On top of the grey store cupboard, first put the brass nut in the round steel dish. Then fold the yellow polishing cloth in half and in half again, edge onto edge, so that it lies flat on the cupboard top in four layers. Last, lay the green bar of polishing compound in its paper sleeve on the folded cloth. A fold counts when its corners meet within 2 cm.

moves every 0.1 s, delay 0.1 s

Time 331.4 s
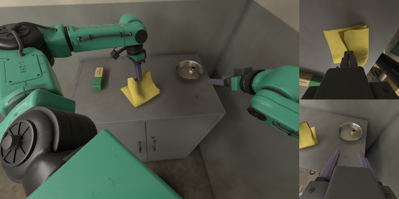C554 R562597345483567572597500523050e595548231 L484619366509599488558485420003e429547321

L489516514492500494500
L491516512493500494500
L492516510493500495500e523501510
L492516508493500495500e527504512
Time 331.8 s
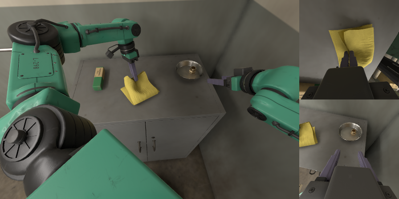C554 R562597345483567572597500523050e595548231 L480627373518595475555470423003e437548325

L493515508494500495500
L493514507494500496500
L496509504496500497500
L499504500499500499512
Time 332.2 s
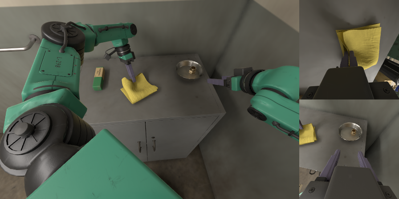C554 R562597345483567572597500523050e595548231 L477633377525591465553458426003e449553329

hold
hold
hold
L499498499501499500506
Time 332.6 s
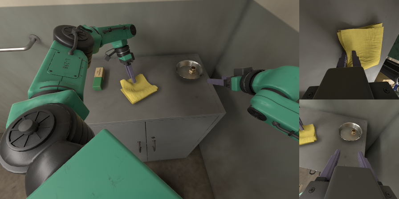C554 R562597345483567572597500523050e595548231 L477634377525590465552457426015e449553329

L495496505
L491493510501500501508
L493490509503501503500
L494486506506501505507
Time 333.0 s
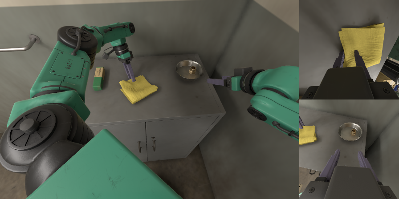C554 R562597345483567572597500523050e595548231 L474633380524591467553459426029e452553330

L496482500510500508500
L498480493513500509504
L499484484513501509500e457493482
L498490477513501509500e459505479
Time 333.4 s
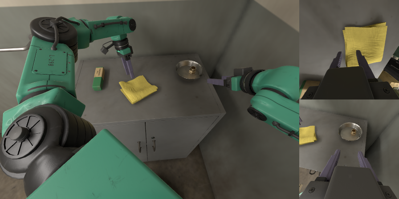C554 R562597345483567572597500523050e595548231 L473625380513597482556478421040e434547323

L496498472512501508500
L493505468510501507500
L491511472506500505500
L490516480503500502500
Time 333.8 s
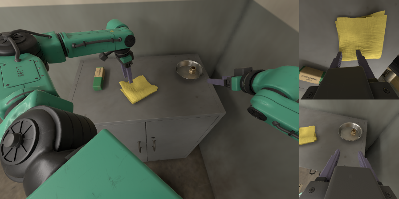C554 R562597345483567572597500523050e595548231 L470626369501600499557498418040e419552314

L488519486
L488519489
L491517492
L495513495
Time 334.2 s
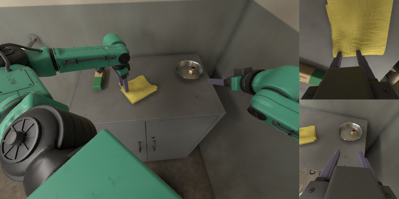C554 R562597346483567572597500523050e595548231 L465634363500600500557500418040e416554310

L498506497
L499498498
L500485498
L505470498
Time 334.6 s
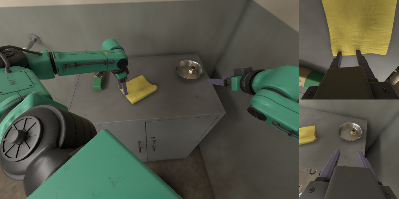C554 R562597346483567572597500523050e595549232 L464636363500600500557500418040e415555309

L520471497
L535480495
L544488494
L546494494
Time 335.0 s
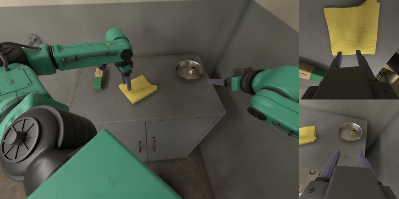C554 R562597346483567572597500523050e596549231 L475625362500600500557500418040e421552315

L540502495
L531509495
L517515497
L505519498
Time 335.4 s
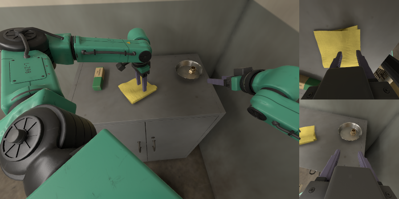C554 R562597345483567572597500523050e595548231 L491628360500600500557500418040e429549321

L500520498
L500519499
L499515498
L499505501
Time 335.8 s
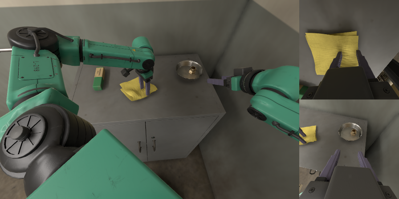C554 R562597346483567572597500523050e595549232 L492636360501600500557499418040e432550323

L498487500
L498473500501500500507
L495466504
L491466509500500501521
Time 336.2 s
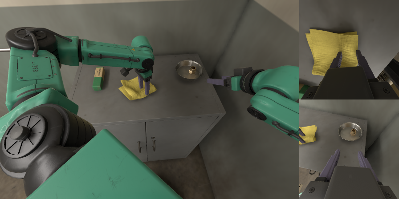C554 R562597345483567572597500523050e595548231 L491629360501600500557500418047e429549321

L486469516
L483473522500500500514
L481475525
L482477522
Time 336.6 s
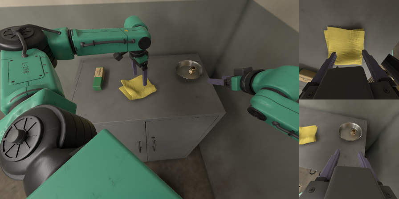C554 R562597345483567572597500523050e595548231 L484616369501600500557500418075e427548320

L489484513
hold
hold
hold
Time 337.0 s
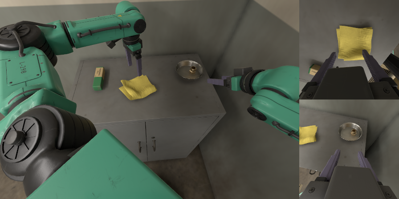C554 R562597345483567572597500523050e596548231 L481611374501600500557500418075e428547320

hold
hold
L492515495498503499497
L485530490496506498495
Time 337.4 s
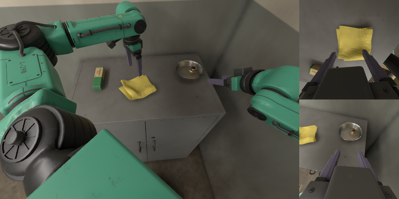C554 R562597345483567572597500523050e595548231 L479614374501600499556499417075e427548320

L482534489495506497500
L484532489496505497500
L487525490498503498500
L491518491
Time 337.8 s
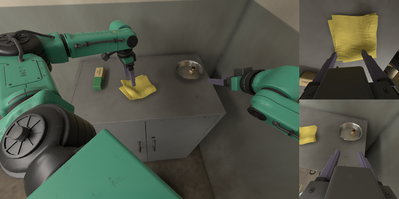C554 R562597345483567572597500523050e596548231 L473628369505600493549492413070e424551317

L494513491500499501500
L495508491501497501500
L496506492502496501500
L496505492502496501500
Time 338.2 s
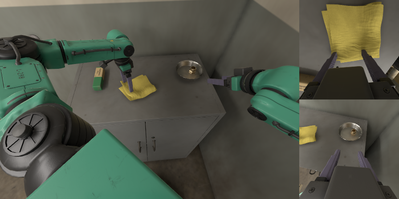C554 R562597345483567572597500523050e595548231 L470633366503600494552493415070e421552315

L496504492502496501500
L496503492503495502500
L497503492503494502500
L497503492503495502500
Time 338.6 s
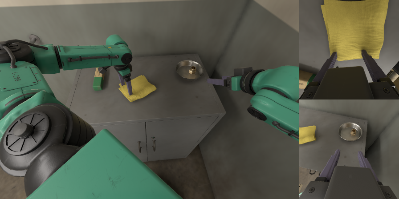C554 R562597345483567572597500523050e595548231 L469635364501600498559498419070e418553312

L497504493502497501500
L498505495
L499504498
L499501498500500501500
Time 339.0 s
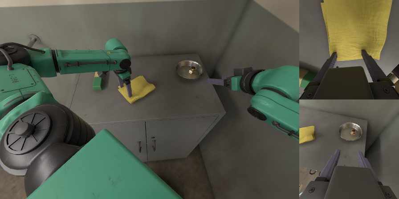C554 R562597346483567572597500523050e595549232 L468636363501600500561499421070e417553312

L499490498
L500477499501500501497
L501469498
L503468496500500500486
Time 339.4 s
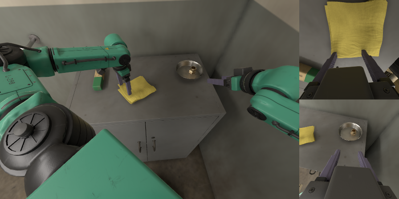C554 R562597345483567572597500523050e595548231 L468628362500600501561500421067e416553309

L511472490500501500500
L520477484500503500484
L526480480499504500500
L526482480499503500500
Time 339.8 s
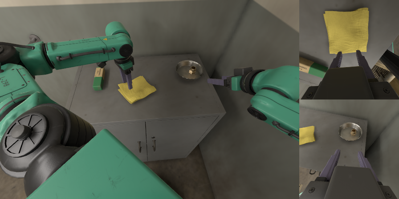C554 R562597346483567572597500523050e596548231 L476617356500600500558500419040e416552310

L515489487
L505496494500501500500
hold
L499500499500500500500
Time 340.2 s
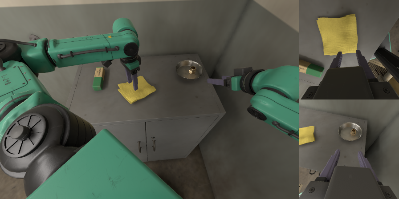C554 R562597346483567572597500523050e595548231 L479615353500600500557500418040e417552311

hold
hold
L493507499497494497509
L484516499493488493518
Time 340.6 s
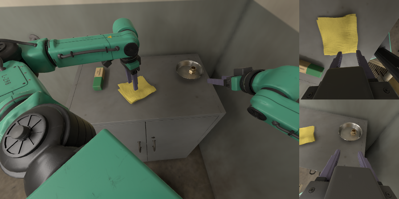C554 R562597346483567572597500523050e595548231 L478616353502600498560498420040e416552310

L481519499492486492500
L481519500492485492509
L482520500493486492500
L485520499494488493500
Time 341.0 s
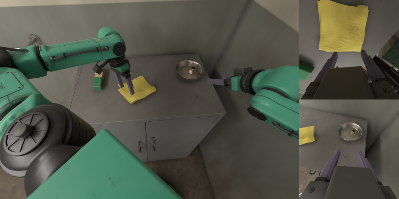C554 R562597345483567572597500523050e596548231 L470626354516598488574480436066e412553305

L491517499496492496500
L496515499
L499514499500499500500
L500512498501500501504
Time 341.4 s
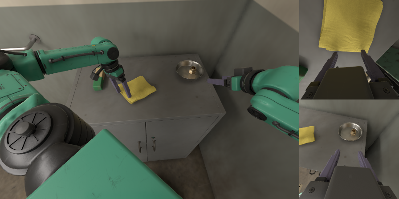C554 R562597345483567572597500523050e596549231 L467633354521597485578475443066e412554305

L500508497504502505500
L501505496506504509509
L501505496507505509500
L501505496506504508504
